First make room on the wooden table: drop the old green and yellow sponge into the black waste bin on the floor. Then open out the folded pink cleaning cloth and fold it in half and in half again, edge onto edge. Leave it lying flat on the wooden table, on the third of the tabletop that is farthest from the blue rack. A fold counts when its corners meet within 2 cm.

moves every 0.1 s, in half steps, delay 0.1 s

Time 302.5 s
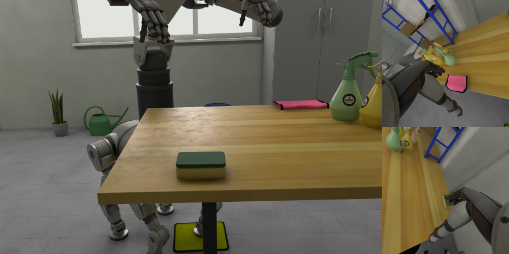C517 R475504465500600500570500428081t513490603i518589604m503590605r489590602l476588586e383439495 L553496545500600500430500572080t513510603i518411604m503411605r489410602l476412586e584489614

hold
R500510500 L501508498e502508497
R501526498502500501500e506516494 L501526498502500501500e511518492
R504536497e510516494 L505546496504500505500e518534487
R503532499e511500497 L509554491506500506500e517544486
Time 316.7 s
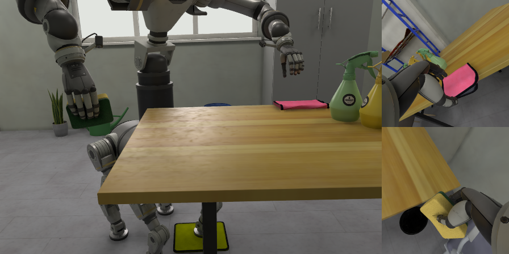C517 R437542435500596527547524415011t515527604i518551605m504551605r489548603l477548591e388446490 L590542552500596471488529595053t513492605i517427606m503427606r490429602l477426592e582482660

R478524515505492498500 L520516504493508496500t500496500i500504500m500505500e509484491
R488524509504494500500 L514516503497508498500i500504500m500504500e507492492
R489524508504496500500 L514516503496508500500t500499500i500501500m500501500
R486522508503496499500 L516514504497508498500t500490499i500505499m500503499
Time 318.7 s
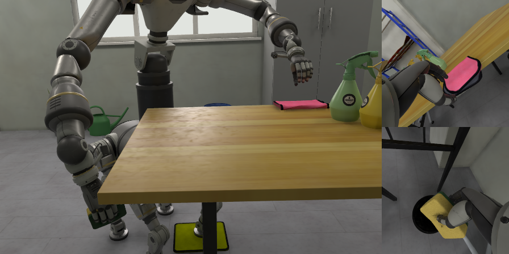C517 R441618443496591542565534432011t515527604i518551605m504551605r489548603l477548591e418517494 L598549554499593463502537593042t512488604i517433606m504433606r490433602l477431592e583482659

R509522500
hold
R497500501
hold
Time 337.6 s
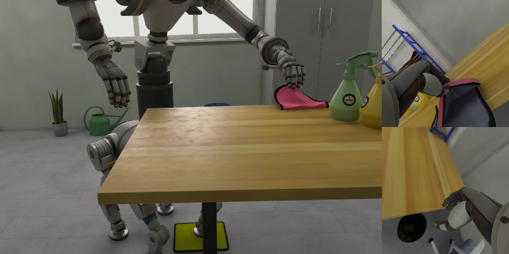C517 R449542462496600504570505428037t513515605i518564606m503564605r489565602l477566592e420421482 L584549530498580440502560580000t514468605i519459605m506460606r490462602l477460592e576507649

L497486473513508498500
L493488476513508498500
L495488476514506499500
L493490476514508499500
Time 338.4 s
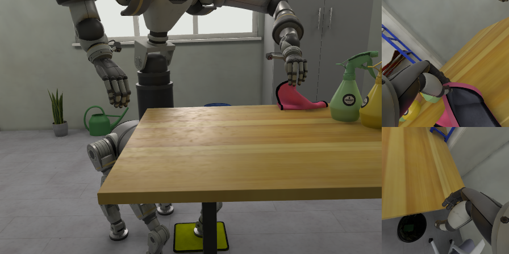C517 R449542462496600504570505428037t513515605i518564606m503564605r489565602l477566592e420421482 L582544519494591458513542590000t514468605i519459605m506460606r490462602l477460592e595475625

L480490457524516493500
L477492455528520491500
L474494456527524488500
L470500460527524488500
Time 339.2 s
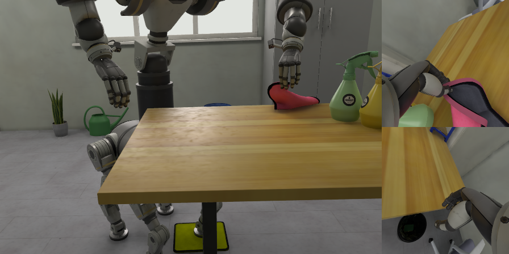C517 R449542462496600504570505428037t513515605i518564606m503564605r489565602l477566592e420421482 L570544504501600494544505590000t514468605i519459605m506460606r490462602l477460592e591456591

L462508465526524487500
L459508466526524487500e464514434
L459510470526524487500
L454512472524524486500
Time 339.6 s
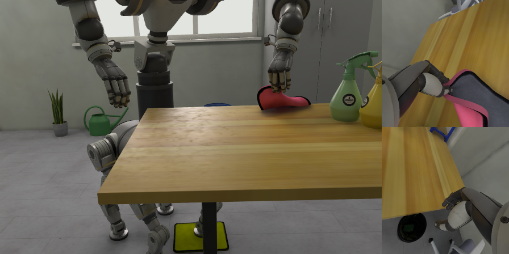C517 R449542462496600504570505428037t513515605i518564606m503564605r489565602l477566592e420421482 L562545497511599512559484579000t514468605i519459605m506460606r490462602l477460592e583457576

L440514469521524482500e448520432
L428518469521522479500e444530437
L423522473519522478500e438534438
L421522477517524477500e434534442
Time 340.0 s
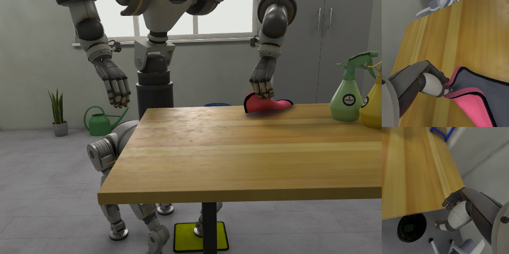C517 R449542462496600504570505428037t513515605i518564606m503564605r489565602l477566592e420421482 L547549490530592526568461561000t514468605i519459605m506460606r490462602l477460592e569463558

L418522479517524477500e428540444
L418522479514520483500e430546454
L419522480509518491500e438550468
L423520482500516504500e456554485
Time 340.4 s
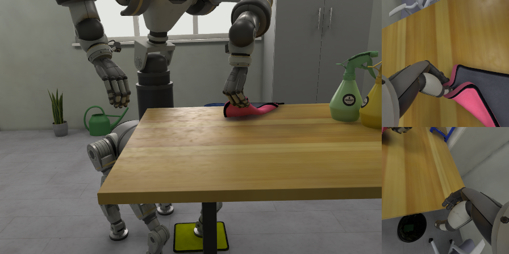C517 R449542462496600504570505428037t513515605i518564606m503564605r489565602l477566592e420421482 L532553486544585529571447547000t514468605i519459605m506460606r490462602l477460592e557471550

L425518483491514516500e476556498
L425518483488512521500e485558506
L425518483487510523500e480560507
L426516481486510524500e475562509
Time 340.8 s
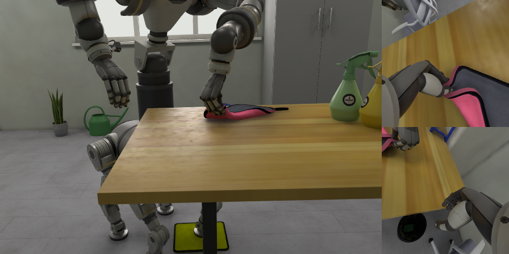C517 R449543462496600504570506428037t513515605i518564606m503564605r489565602l477566592e420421482 L513558482535592519582460542000t514468605i519459605m506460606r490462602l477460592e549486548

L426516481486510524500e467560509
L446514486490508517500e472546505
L477506492
hold
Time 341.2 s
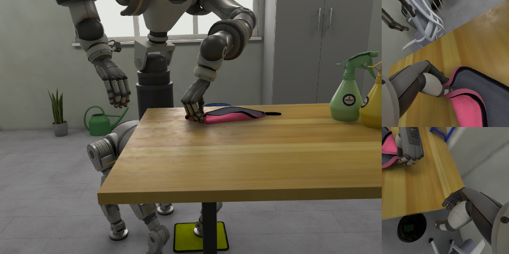C517 R449543462496600504570505428037t513515605i518564606m503564605r489565602l477566592e420421482 L502561479524596511588474539000t514468605i519459605m506460606r490462602l477460592e544495550

hold
hold
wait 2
L499500502
hold
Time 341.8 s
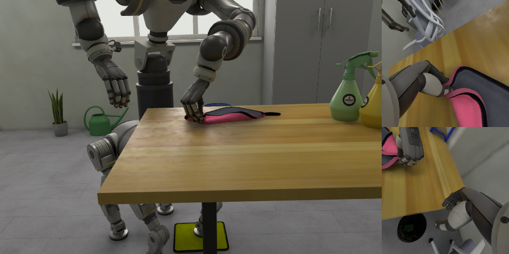C517 R449542462496600504570505428037t513515605i518564606m503564605r489565602l477566592e420421482 L502561479524596511588474539000t514468605i519459605m506460606r490462602l477460592e544495550

hold
hold
hold
hold
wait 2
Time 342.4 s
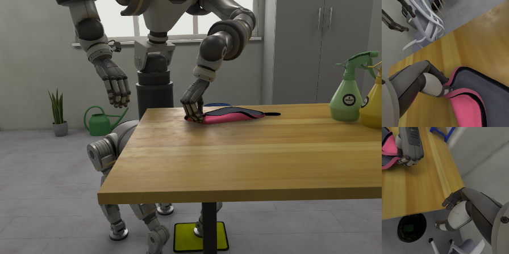C517 R449542462496600504570505428037t513515605i518564606m503564605r489565602l477566592e420421482 L502561479524596511588474539000t514468605i519459605m506460606r490462602l477460592e544495550

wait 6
L498500499t501478491i497511495m498507496l500499500
L497498498t500488496i498503498m497501498r500495500l499496500
Lt499494499i498499500m498497499l499495500
L498498499t499500499i499494500m499493499r500491501l500493500
Lt500499500i499498500m499495500r500497500l500496500
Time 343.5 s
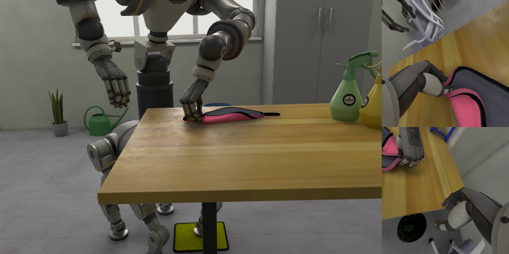C517 R449542462496600504570505428037t513515605i518564606m503564605r489565602l477566592e420421482 L501561479524596511588474539000t513467605i518454606m504456605r490456603l477455592e543495549

L498498499t500503499i499496498m499493499r500495500l500495500
L498498499t500501500i499498499m500497500r500499499l500497500
L498498499t500505499i499495499m500496500r500495500l500495500
L498498499t500507500i500494501m500495501r500493500l500493500
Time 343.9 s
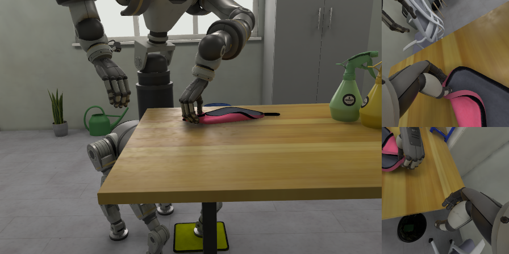C517 R449542462496600504570505428037t513515605i518564606m503564605r489565602l477566592e420421482 L501560478524596511588474539006t512470604i517451605m503451605r490452602l477450592e543495549

L497498498t500509500i501492500m500492500r500492500l499491500
L495496497t500502500i501499500m500499500r500498500l500498500
L485478494499500502500t500503500i500498500m500498500r500497500l500497500
L477460492498498503500t500505500i500495500m500495500r500494500l501495500
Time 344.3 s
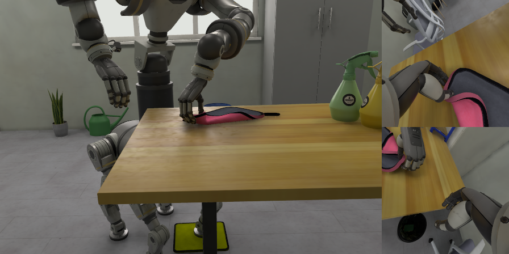C517 R449542462496600504570505428037t513515605i518564606m503564605r489565602l477566592e420421482 L500559478524596511588474539017t512476604i518446605m503446605r490446602l477444592e543494549

L489450496494488510500t500509500i500491500m500491500r500491500l500491500
L505452503490478517500t500510500i500490500m500490500r500490500l500491500
L522462510487474520500l500494500
L523474515488474518500
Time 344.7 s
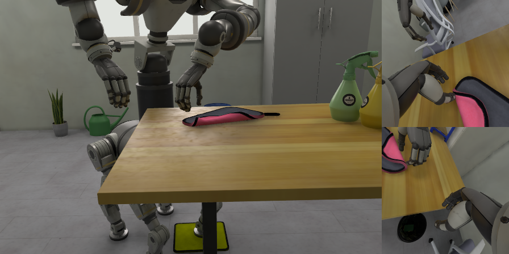C517 R449542462496600504570505428037t513515605i518564606m503564605r489565602l477566592e420421482 L499548478512599506584487553038t512486604i518435605m503435605r489435602l477433592e552493553

L521486516488470514500e556506540
L517494514486468508500
L519500515485468506500
L519504515485468506500
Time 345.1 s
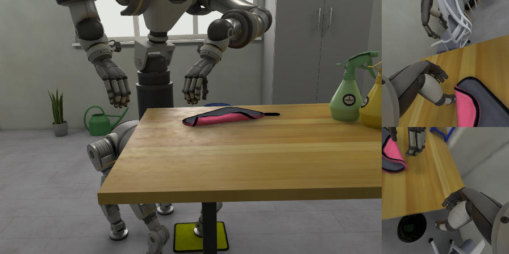C517 R449542462496600504570505428037t513515605i518564606m503564605r489565602l477566592e420421482 L503546481504600498570499571040t512487604i517434605m503434605r489434602l477433592e562495561

L521506516485468506500
L520506518485468506500
L520506518484468507500
L520508518484468507500
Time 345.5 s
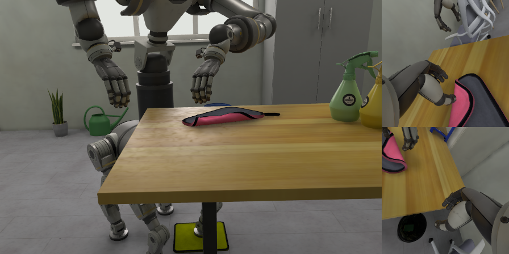C517 R449542462496600504570505428037t513515605i518564606m503564605r489565602l477566592e420421482 L507547484501599487551511585040t512487604i517434605m503434605r489434602l477433592e568502571

L520508518485468506500
L520508518485466506500
L520508518485466506500
L520508518485468506500
